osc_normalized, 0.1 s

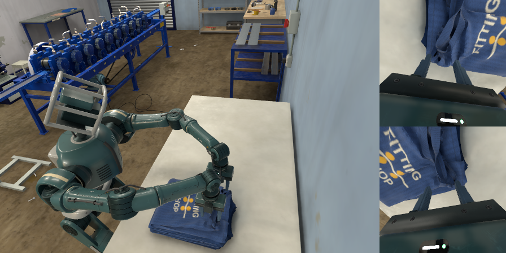R 585 -77 945, -1 0 -100, 100 -5 -1, 57. L 596 81 942, 0 0 -100, -100 5 0, 54. Base. Camera 717 -660 1817, -25 77 -58, 96 26 -7

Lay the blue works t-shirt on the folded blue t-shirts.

[-0.002, -0.006, -0.025, 0.001, 0.004, 0.000, 0.02, -0.002, -0.006, -0.025, 0.000, 0.000, 0.000, 0.08, 0.000, 0.000, 0.000]
